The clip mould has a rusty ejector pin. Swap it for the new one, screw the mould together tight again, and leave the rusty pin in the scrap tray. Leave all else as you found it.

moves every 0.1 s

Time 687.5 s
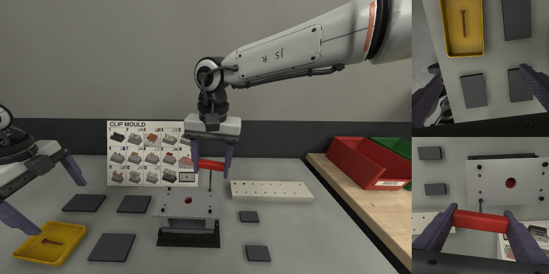C531 R509577326501600501405500531075e568491282 L405592310501600500503500600128e371539245

R500499499500549500500e494494494
R500499499500531500500
R500499499500513500500
hold
hold
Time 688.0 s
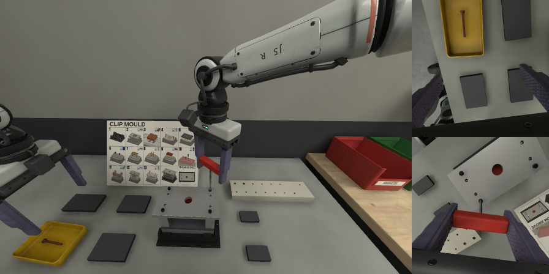C531 R508577326501600500428500569075e567490280 L405592310501600500503500600128e370539245

R501498499500496499500
R501498500500491499500
R501497499500489500500
R501495499500490500500
R501496500500493500500
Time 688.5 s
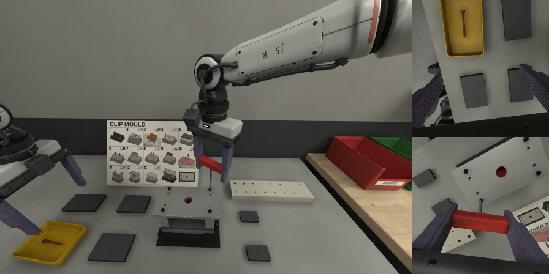C531 R509576325501600500419501559075e568490281 L405592310501600500503500600128e370539245

R499495501500496500500
R499494500
R500492499500499500500
R498487499500496500500
R495482498500489500500
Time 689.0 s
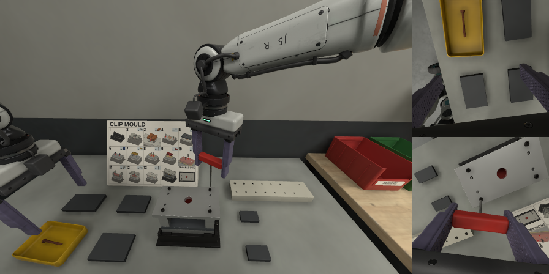C531 R508571325501600500416500554075e568490281 L405592310501600500503500600128e370539245

R492486496500474500500
R491493495500461500500
R490497495500456500500
R489499495500455500500
R488500494500454500500e497508507
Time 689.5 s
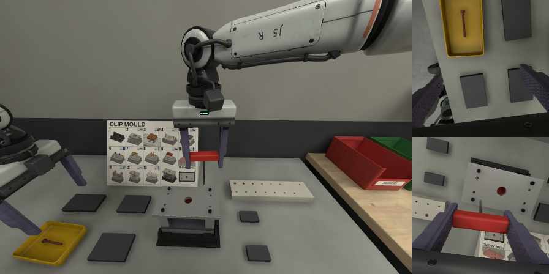C531 R503567322501600501401501487075e568493284 L405592310501600500503500600128e370539245

R487500494500454500500e496507506
R487500494500454500500e496509507
R487499494500454501500e496510508
R488499494500454500500e495510507
R488499495500455500500e493509507
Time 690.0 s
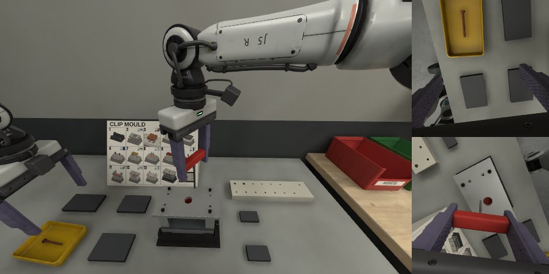C531 R497567318499600501448501415075e565498288 L405592310501600500503500600128e370539245

R488499494500455500500
R488499494500454500500
R488499494500454500500
R487498494500454500500
R487499494500454500500
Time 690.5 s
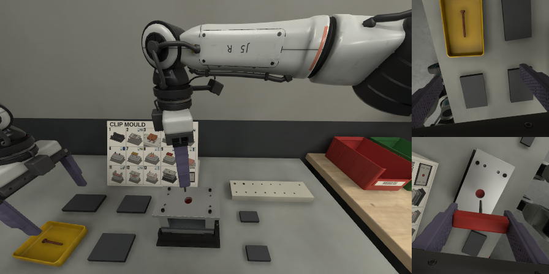C531 R491566316499600501524501403075e561504291 L405592310501600500503500600128e370539245

R488499494500454500500e490507503
R487500494500454500500e489506502
R487499494500454500500e489508503
R488500494500454500500e489508503
R488500495500454500500
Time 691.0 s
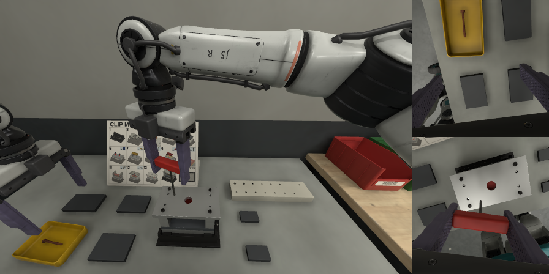C531 R484566313499600499594501465075e555508293 L405592310501600500503500600128e370539245

R488499494500454500500
R488499494500454500500
R488500494500454500500
R488501494501456500500
R491505495501467500500
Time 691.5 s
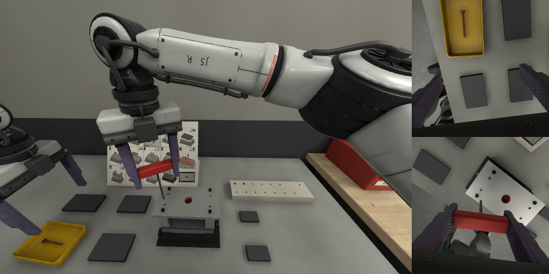C531 R477566310500600499587501550075e549513294 L405592310501600500503500600128e370539245

R494508497500479500500
R497506499500490500500
R499502500500497500500
hold
hold
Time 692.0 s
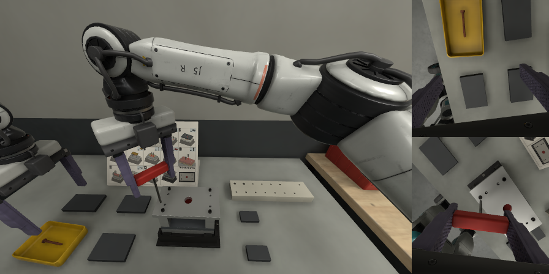C531 R475568310500600499575501566075e547515294 L405592310501600500503500600128e370539245

R500508499500500500500
R500516499
R500516500
R500512500
R500509500
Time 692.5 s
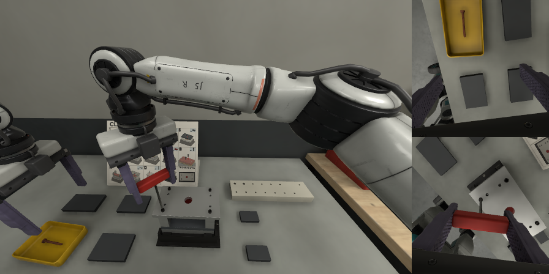C531 R475575309500600499575501566075e548518296 L405592310501600500503500600128e370539245

R500506500
R499504500
R499503500500501500500e500498499
R500502500500507500500
R500500500500513501500
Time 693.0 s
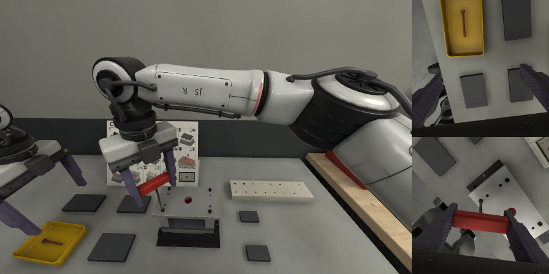C531 R475577309500600499578500563075e548518296 L405592310501600500503500600128e370539245

R500500500500510501500
hold
hold
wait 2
R499500500
hold
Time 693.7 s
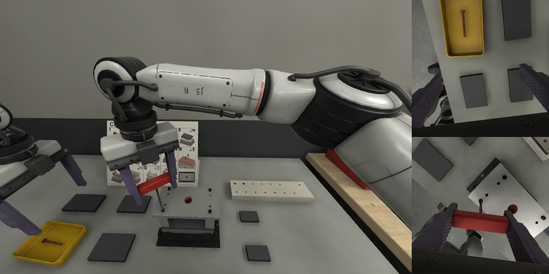C531 R475577309500600499583501556075e548517296 L405592310501600500503500600128e370539245

hold
R499500499500522500500
R499500499500544500500
R499500500500551501500
R499500500499551501500
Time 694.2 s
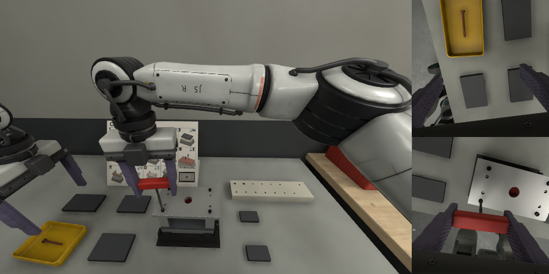C531 R476577309500600500600500506075e548515295 L405592310501600500503500600128e370539245

R499500501499552501500e500490496
R499500500500552501500
R499500500500552501500
R499500500500551501500
R499500500500551501500
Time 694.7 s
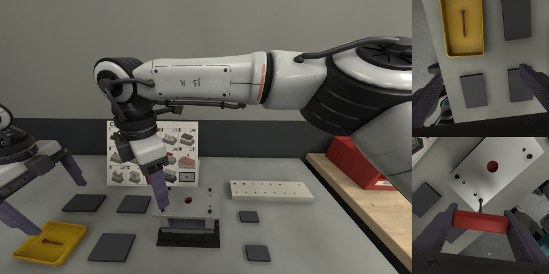C531 R475577308499600500552500414075e548510293 L405592310501600500503500600128e370539245

R499500500500552501500
R500500500500552501500e499488494
R500500500500552500500
R500500500500552500500
R500500500500551500500
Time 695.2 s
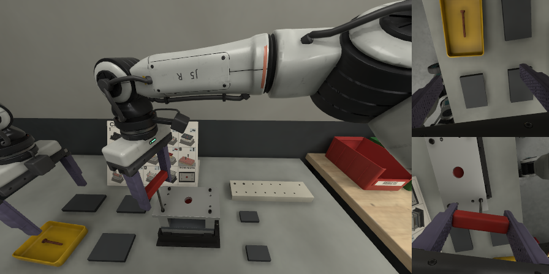C531 R475577308500600501456501410075e547504289 L405592310501600500503500600128e370539245

R500500499500551501500
R500500499500552501500e496487490
R499500499499552500500
R499500499499552500500
R499500499500552501500
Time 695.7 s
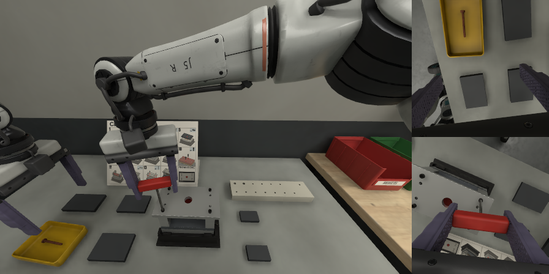C531 R474577309501600501401501487075e545498284 L405592310501600500503500600128e370539245

R499500499500553501500e498493494
R499500499500553501500e498496497
R498500499500550501500e500499500
R498500499500532501500
hold
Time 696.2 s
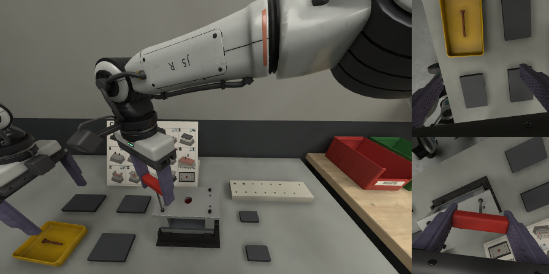C531 R474577309501600500418501558075e544496282 L405592310501600500503500600128e370539245

hold
hold
R499500500500497500500
R499499500500491500500
R499498500500489501500
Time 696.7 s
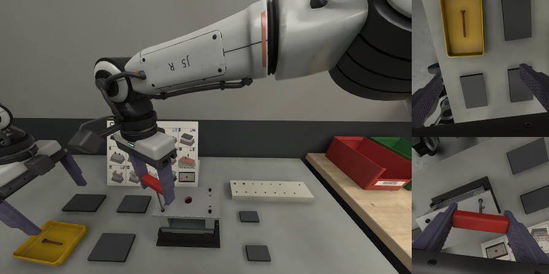C531 R474577309502600500414501551075e544497283 L405592310501600500503500600128e370539245

R499496500500490501500
R499494499500493501500
R500494499
R500494500500499500500
R500492501500499500500
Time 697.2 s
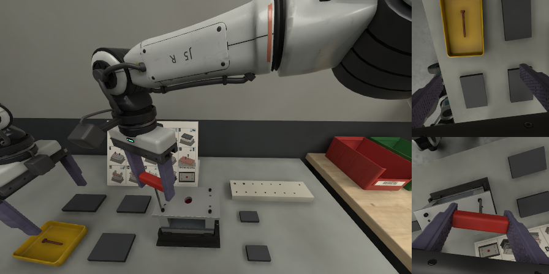C531 R474574309500600500410500544075e545496283 L405592310501600500503500600128e370539245

R500486503500496500500
R500482505500490500500
R501486506500475499500
R501493506500460499500
R500498507500455500500
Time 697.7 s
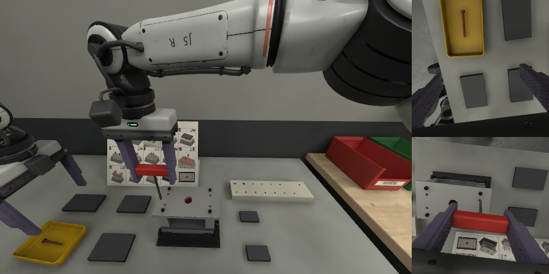C531 R474567311501600501400501499075e545498284 L405592310501600500503500600128e370539245

R500498508500454501500
R500498509501453500500
R500498509501453500500
R500499508500454500500
R500499509500454500500
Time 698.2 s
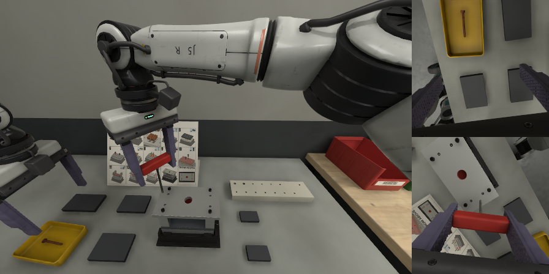C531 R475567315500600501438501421075e545505289 L405592310501600500503500600128e370539245

R500500509500453500500
R500500508500453500500e497507503
R500499508500453500500
R500499508500453500500
R500499508501454500500
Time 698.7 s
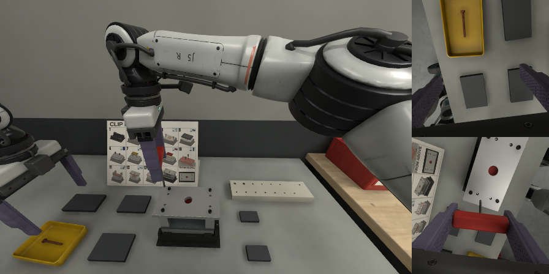C531 R475566320499600500523500403075e543510291 L405592310501600500503500600128e370539245

R500499508501454500500
R500499508500453500500
R500499509500453500500
R500500509500453499500
R500501508500455499500
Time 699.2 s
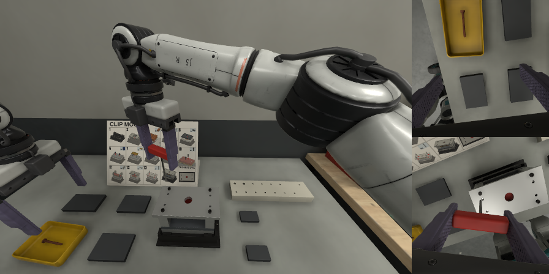C531 R476566325499600499590500457075e541514292 L405592310501600500503500600128e370539245

R500504506500466500500
R500507505501478500500
R501505503501489500500
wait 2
R500500500
R500501500
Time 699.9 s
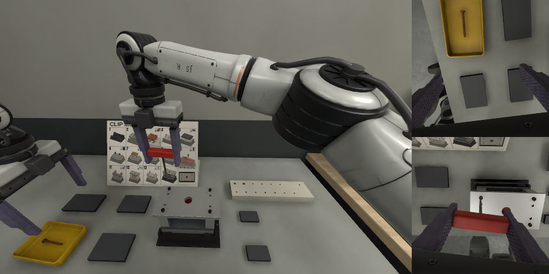C531 R476568327499600500599501485075e540516293 L405592310501600500503500600128e370539245

R500508499499499500500
R500515498
R500516499
R500512499
R500508499
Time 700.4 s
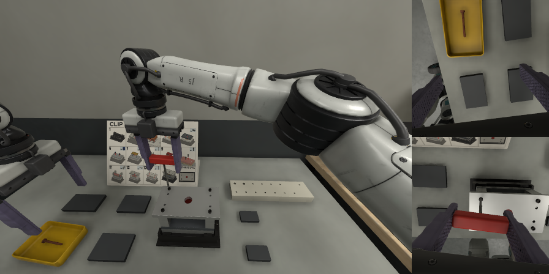C531 R476574327499600499599500486075e542519294 L405592310501600500503500600128e370539245

R500505500
R501505500
R501504500500501500500
R500503500500507500500
R500501500500513500500
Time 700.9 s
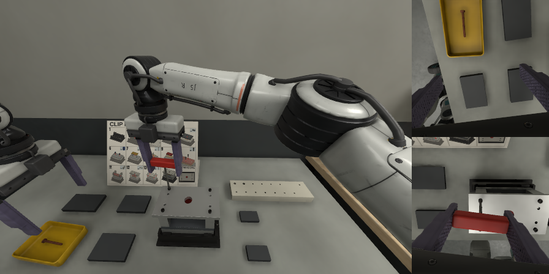C531 R476577327499600499598500481075e543520295 L405592310501600500503500600128e370539245

R500501500500510500500
hold
hold
R499501500500522500500e500495498
R499501500500544500500
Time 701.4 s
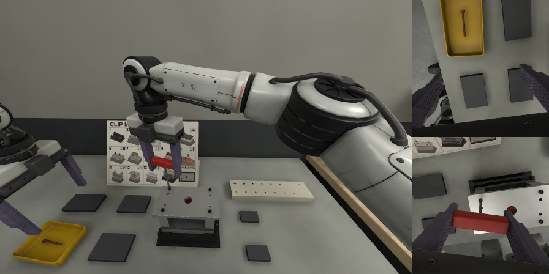C531 R476577327499600499595501468075e543519295 L405592310501600500503500600128e370539245

R499501500500551500500
R499501500500551500500
R499501501500552501500
R499501500500552501500
R499500501500551501500
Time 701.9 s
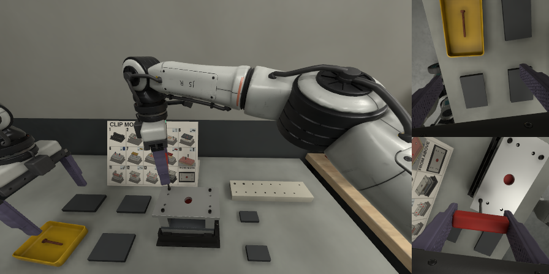C531 R476577326499600500516500401075e542516294 L405592310501600500503500600128e370539245

R499500501500551500500
R499500501500552500500
R500500500501552501500
R500500500501551501500e503491497
R500500501500551500500
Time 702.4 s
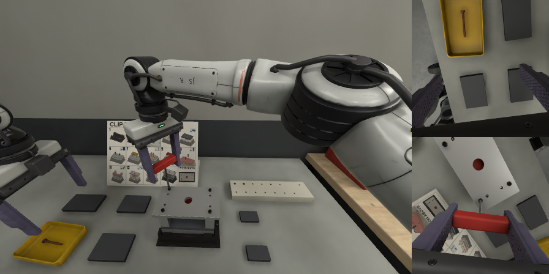C531 R475577326500600501427500432075e542513292 L404592310501600500503500600128e370539245

R499500501500552500500
R500500500501552500500
R500500500501551500500
R500500500500551500500
R500500500500551500500
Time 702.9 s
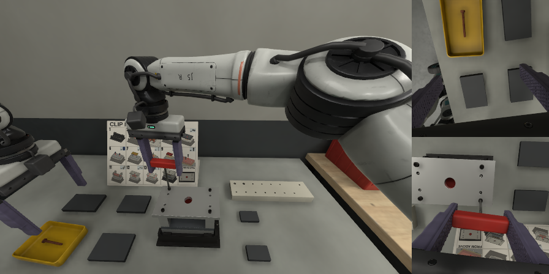C531 R475577327501600501401501514075e541510291 L405592310501600500503500600128e370539245

R500500500500552500500
R500500500500552500500
R500500499500551500500e499496498
R500500499501551500500e501500502
R500500499500548500500
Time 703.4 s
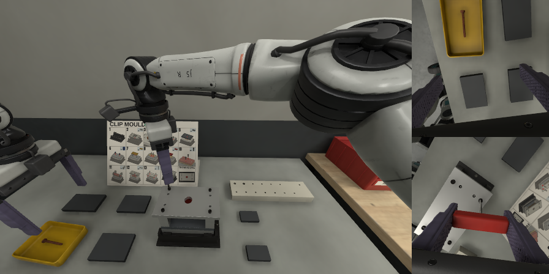C531 R475577327501600500467500594075e541508289 L405592310501600500503500600128e370539245

R500500500499530500500
hold
hold
hold
R500500500500500500500
R500500500500499500500
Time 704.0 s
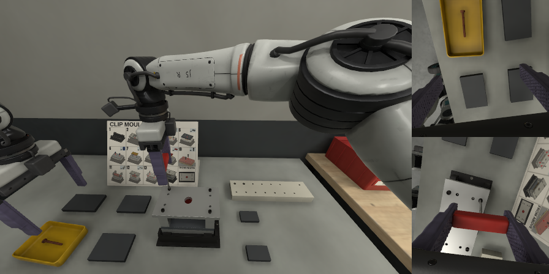C531 R475577328501600499492501600075e541508289 L405592310501600500503500600128e370539245

R500499500500494500500
R500499500500489500500
R500498500500489500500
R500497500500491500500
R500496500500494500500
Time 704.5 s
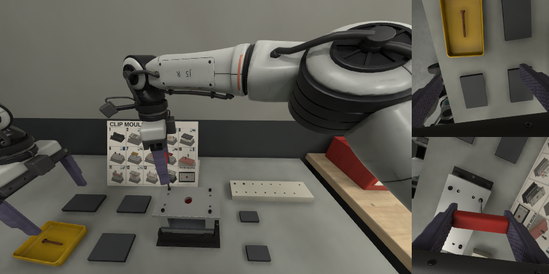C531 R475576327501600499477501597075e541508289 L405592310501600500503500600128e370539245

R500494500500497500500
R500493500
R500493500500498500500
R500493500500488500500
R500492500500476500500
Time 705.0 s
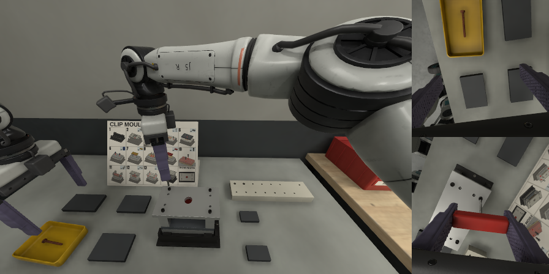C531 R475573327501600500470501595075e540507289 L405592310501600500503500600128e370539245

R500495500500466500500
R500497501500459500500
R500499501500457500500
R500499500500456500500
R500499500500455500500
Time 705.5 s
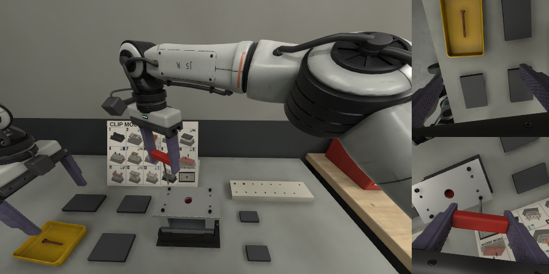C531 R475571327501600500411501545075e541510290 L405592310501600500503500600128e370539245

R500498500500455500500
R500498499500456500500
R500499500500456500500
R500499500500455500500
R500498499500457501500
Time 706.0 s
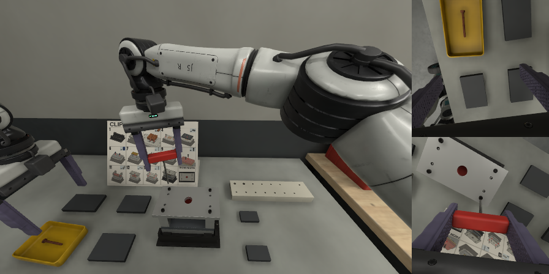C531 R475570326500600501408501462075e541512291 L405592310501600500503500600128e370539245

R501495500500468500500
R500492500500480500500
R500495500500490500500
hold
R500500500
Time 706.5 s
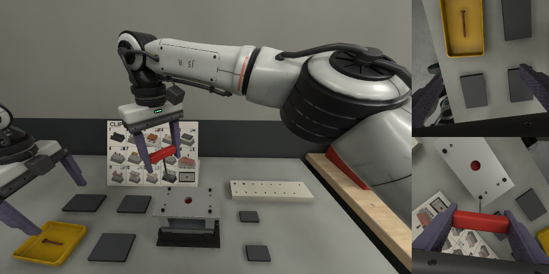C531 R476568326500600501427501432075e541512292 L405592310501600500503500600128e370539245

R500499500500500500500
hold
R500501500
R499509500500499500500
R499517501500498500500
R499517501500498500500
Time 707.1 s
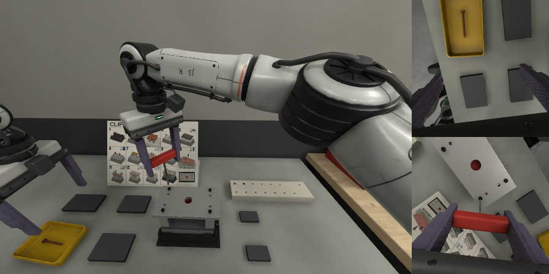C531 R475572326500600501428501430075e542514292 L405592310501600500503500600128e370539245

R499513501
R500508500
R501505500
R500504500
R500505500500501500500
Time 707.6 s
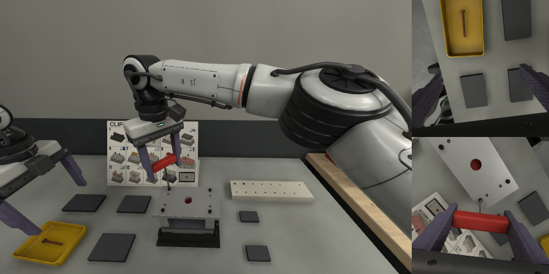C531 R475576326500600501428501430075e543516294 L405592310501600500503500600128e370539245

R500503500500507500500
R500501500500513500500
R500501500500510500500
R500501500500504500500
hold
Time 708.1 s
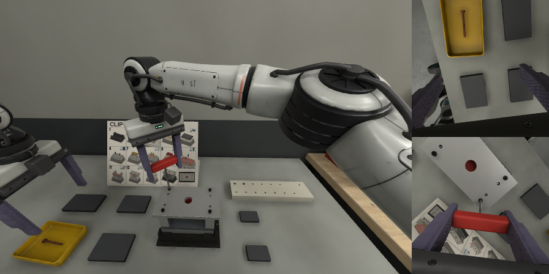C531 R475577326500600501419501441075e543516294 L405592310501600500503500600128e370539245

hold
R500500500500522500500
R500500500500545500500
R500500500500552500500
R500500500500553500500
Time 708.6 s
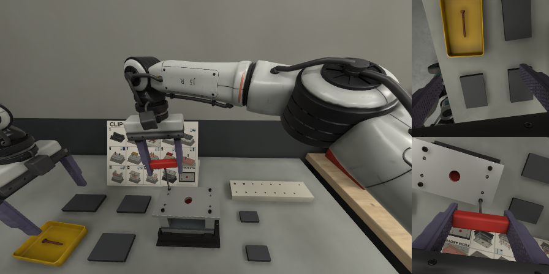C531 R475577327501600501400501501075e542514293 L405592310501600500503500600128e370539245

R500500500500553500500
R500500500500549500500
R500500500500530500500e499493496
R500500500500510500500
hold
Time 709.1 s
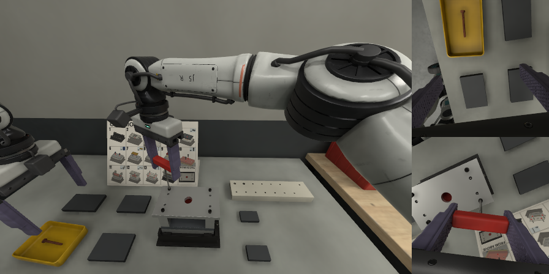C531 R475577327501600500417501555075e542511291 L405592310501600500503500600128e370539245

hold
R500500500500522500500
R500500499500544500500
R500500499500551500500
R500500499500551500500
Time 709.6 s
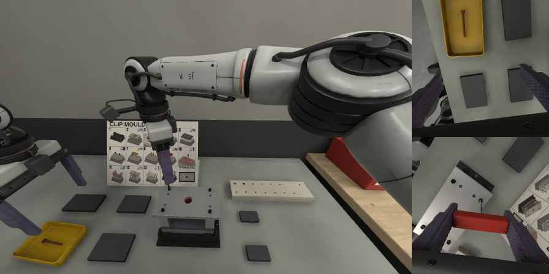C531 R475577327501600500465500594075e542509290 L405592310501600500503500600128e370539245

R500500499500551500500
R499500499500547499500
R499500499499529499500
R500500499499510500500
hold
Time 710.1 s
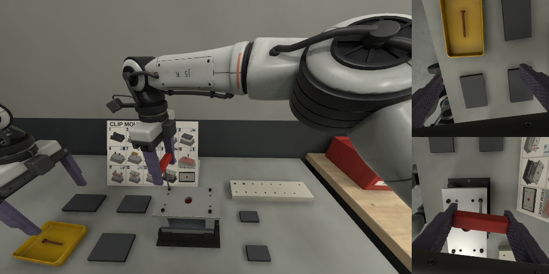C531 R476577327501600499520500598075e540507288 L405592310501600500503500600128e370539245

hold
R500499499499494500500
R500499499499489500500
R500498500500489500500
R500497500500491500500
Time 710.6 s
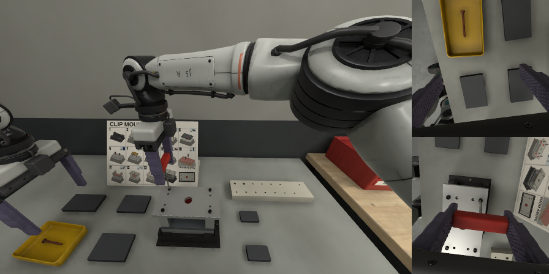C531 R475577327501600500507500600075e541507289 L405592310501600500503500600128e370539245

R500495500499493500500
R500494500
R500494501500499500500
R500494501501498500500
R500493500501487500500
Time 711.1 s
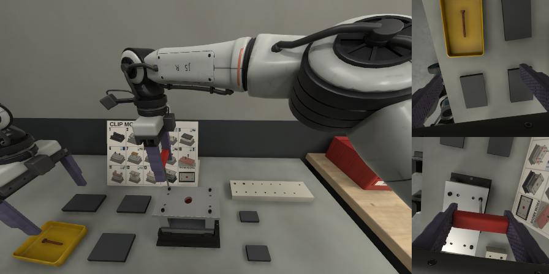C531 R475574327501600499500501600075e540507288 L405592310501600500503500600128e370539245

R500493500500474500500
R500495500500465500500
R500498500500459500500
R500498500500456500500
R500498501500456500500
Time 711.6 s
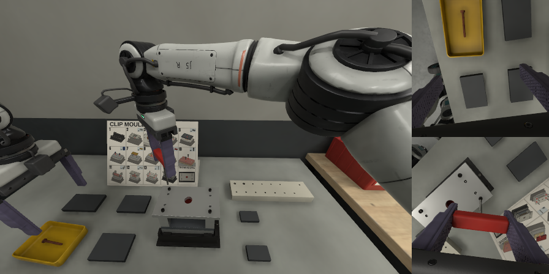C531 R475571327501600500437501578075e541509290 L405592310501600500503500600128e370539245

R500499500500456500500
R500499500500455500500
R500499500500455500500
R500498500500456500500
R500498499500456500500
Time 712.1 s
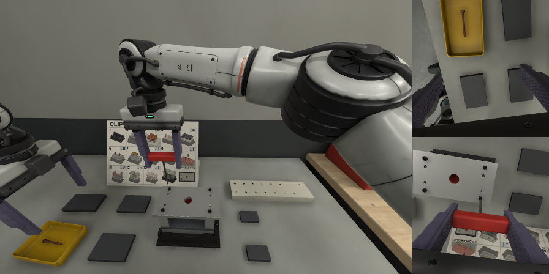C531 R475570326501600501400501495075e541512291 L405592310501600500503500600128e370539245

R500498499500457500500
R500496500500467500500
R500493501500480501500
R500494500500491500500
R500498500500497500500
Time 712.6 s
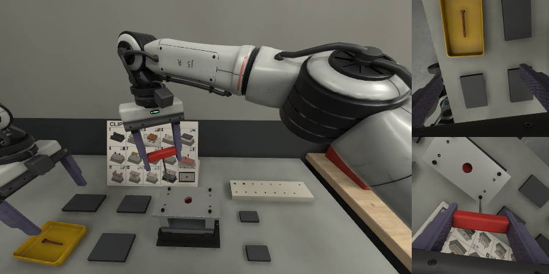C531 R475568326500600501412501453075e541512291 L405592310501600500503500600128e370539245

hold
R500500500
hold
hold
R500509500500502500500
R500517501500503500500
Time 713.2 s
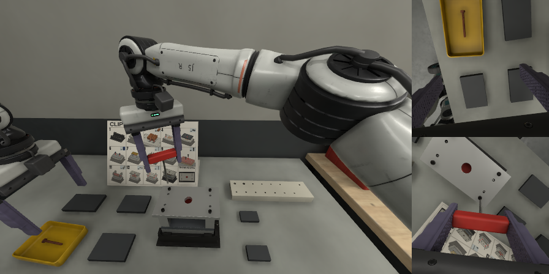C531 R475571326500600501411500454075e542513292 L405592310501600500503500600128e370539245

R501518501500503500500
R501513501
R500508500
R500505500
R500504500
